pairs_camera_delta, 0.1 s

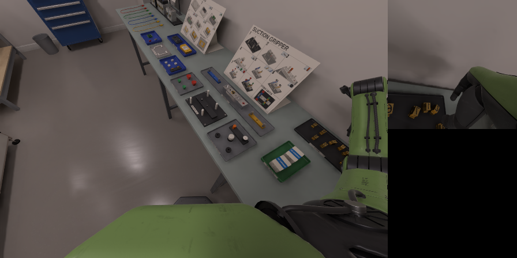R 668 21 569, 3 77 64, 99 7 -13, 19, tips 16 23 124, 15 70 125, 6 43 74, -10 40 66. Base. Head -1 58. Camera 624, 0 -53 -85

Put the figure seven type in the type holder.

position x=-7 y=+14 z=+42 rotation rx=-1.7 ry=-5.5 rz=-4.1 grip=-1 thumb thumb_x=+0 thumb_y=-1 thumb_z=+0 index index_x=+0 index_y=+0 index_z=+0 middle middle_x=+0 middle_y=+0 middle_z=+0 ring ring_x=+0 ring_y=+1 ring_z=-1 | base forward=+0 left=+0 turn_left=+0.0
